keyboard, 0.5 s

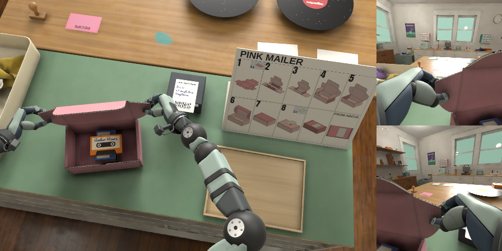R -121 948 455, -80 57 16, 8 -17 98, 5, tips 13 29 105, 17 46 106, 3 49 105, -10 47 103. L -413 947 421, 74 58 34, 30 17 -94, 8, tips 13 -28 105, 18 -48 106, 3 -48 105, -10 -50 102. Base. Camera 1100, 1 92 38, 100 -1 0

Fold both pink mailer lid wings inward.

R> x5 thumb 3 26 -14 index -1 -16 -8 middle 0 -7 -4 ring 1 -6 -2 L> x8 thumb 1 -9 -3 index 0 8 -2 middle 0 4 -2 ring 0 8 0
